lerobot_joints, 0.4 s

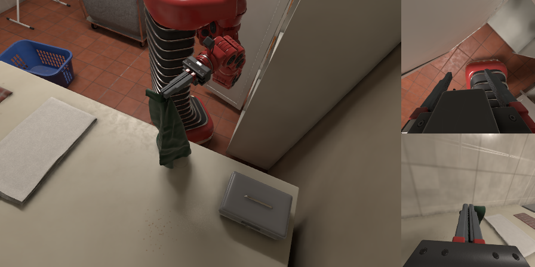R joints 84 28 28 20 -15 -28 -171, -338 -651 1315, -91 -41 -8, -41 91 -1, 2. L joints -6 4 -34 36 -88 -39 -50, 407 169 697, 0 0 -100, 0 -100 0, 80. Torso joints 566. Camera -451 -1032 1750, 29 45 -84, 92 -38 12
{"right_j1.pos": 84.3, "right_j2.pos": 27.7, "right_j3.pos": 28.1, "right_j4.pos": 20.2, "right_j5.pos": -14.9, "right_j6.pos": -27.8, "right_j7.pos": -170.6, "right_grip.pos": 2, "left_j1.pos": -5.9, "left_j2.pos": 4.5, "left_j3.pos": -33.8, "left_j4.pos": 35.9, "left_j5.pos": -87.9, "left_j6.pos": -38.6, "left_j7.pos": -49.9, "left_grip.pos": 100, "t1.pos": 565.8}

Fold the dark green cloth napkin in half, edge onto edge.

{"right_j1.pos": 86.1, "right_j2.pos": 32.3, "right_j3.pos": 25.7, "right_j4.pos": 13.4, "right_j5.pos": -29.1, "right_j6.pos": -21.4, "right_j7.pos": -169.8, "right_grip.pos": 4, "left_j1.pos": -5.9, "left_j2.pos": 4.5, "left_j3.pos": -33.8, "left_j4.pos": 35.9, "left_j5.pos": -87.9, "left_j6.pos": -38.6, "left_j7.pos": -49.9, "left_grip.pos": 100, "t1.pos": 565.9}
